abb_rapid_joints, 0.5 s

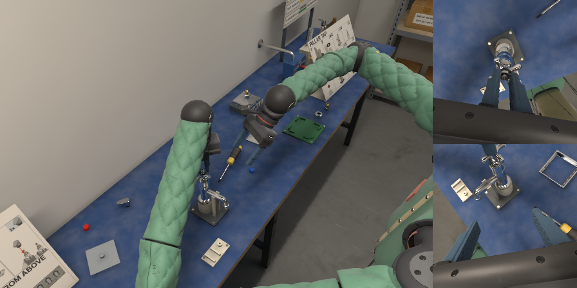R joints 84 44 -81 129 -105 64 -153, 633 7 218, 27 50 -82, 88 -48 -1, 80. L joints 68 37 -56 114 81 -114 29, 702 132 211, -1 -1 -100, -64 -77 1, 15. Torso joints 645. Base. Camera 232 652 965, 45 -57 -68, -80 -60 -3
T_ROB_R: MoveAbsJ [84.2,43.6,-81.0,129.1,-105.4,64.5,-153.3], vmax, fine, tool0;
T_ROB_R: g_MoveTo 80.2;
T_ROB_L: MoveAbsJ [67.7,37.4,-56.1,113.5,80.7,-114.2,29.3], vmax, fine, tool0;
T_ROB_L: g_MoveTo 14.8;
Set_torso [644.6];
Set_base [0.0,0.0,0.0];

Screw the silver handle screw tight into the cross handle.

T_ROB_L: MoveAbsJ [67.8,37.3,-56.2,113.6,80.3,-114.2,29.8], vmax, fine, tool0;
T_ROB_L: g_MoveTo 11.8;
